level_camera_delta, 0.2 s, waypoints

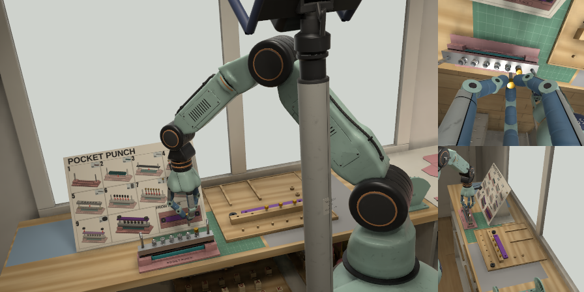R -140 652 1072, 0 100 0, 99 0 -10, 9, tips 0 -13 146, 11 6 146, -11 6 146. Base. Camera 787, -3 38 92, 100 7 0

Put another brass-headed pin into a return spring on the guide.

R496513496500499500491t500505498i493496496m507496496 B500500500
